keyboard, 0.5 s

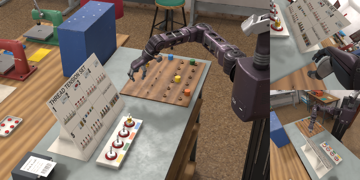R -1 1016 1584, 0 100 0, -98 0 -20, 34, tips 12 16 104, 20 62 105, 5 63 105, -8 34 55, -18 33 50. Base. Camera 1127, -1 57 82, 100 2 0

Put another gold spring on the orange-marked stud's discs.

> d20 f6 w122 q1
